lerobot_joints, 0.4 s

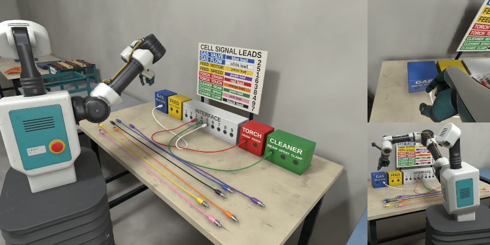R joints -1 128 88 -91 72 -58, 482 -542 197, 41 -4 -91, -26 -96 -8, 14, tips 15 26 124, 15 67 126, 6 44 74, -10 41 66, -21 39 59. Torso joints 217. Base. Camera -859 -88 587, 80 -42 -42, -46 -89 1
{"j1.pos": -1.4, "j2.pos": 128.3, "j3.pos": 87.9, "j4.pos": -91.1, "j5.pos": 72.0, "j6.pos": -57.6, "grip.pos": 14, "thumb_x.pos": 14.8, "thumb_y.pos": 26.3, "thumb_z.pos": 124.4, "index_x.pos": 15.2, "index_y.pos": 66.7, "index_z.pos": 126.0, "middle_x.pos": 6.1, "middle_y.pos": 43.7, "middle_z.pos": 74.0, "ring_x.pos": -9.8, "ring_y.pos": 40.6, "ring_z.pos": 66.1, "little_x.pos": -21.5, "little_y.pos": 39.2, "little_z.pos": 59.3, "t1.pos": 217.4, "forward.pos": 0.0, "left.pos": 0.0, "turn_left.pos": 0.0}

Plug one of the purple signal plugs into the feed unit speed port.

{"j1.pos": -0.5, "j2.pos": 117.2, "j3.pos": 102.3, "j4.pos": -109.6, "j5.pos": 54.2, "j6.pos": -62.8, "grip.pos": 14, "thumb_x.pos": 15.0, "thumb_y.pos": 26.4, "thumb_z.pos": 124.4, "index_x.pos": 15.0, "index_y.pos": 66.4, "index_z.pos": 125.9, "middle_x.pos": 6.2, "middle_y.pos": 43.2, "middle_z.pos": 73.7, "ring_x.pos": -9.8, "ring_y.pos": 40.6, "ring_z.pos": 66.3, "little_x.pos": -21.3, "little_y.pos": 39.2, "little_z.pos": 59.3, "t1.pos": 217.4, "forward.pos": 0.2, "left.pos": 0.0, "turn_left.pos": 0.0}
